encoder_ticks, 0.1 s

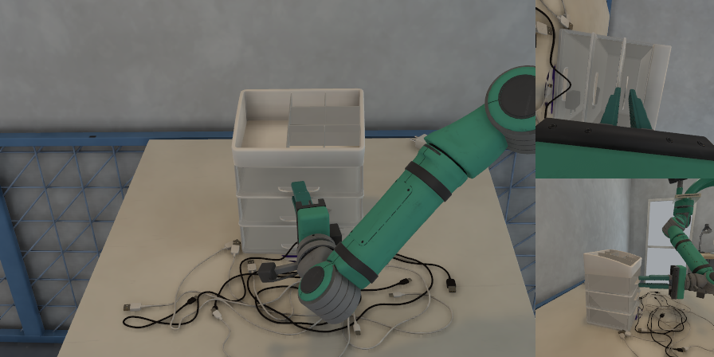R joints -72 80 -131 54 -147 105 40, 291 751 153, 98 21 -3, 3 1 100, 18. Camera -798 679 905, 83 10 -55, 8 -100 -5
1227,2961,559,2657,375,3245,2509,18

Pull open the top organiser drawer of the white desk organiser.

1225,2959,557,2652,373,3245,2510,0
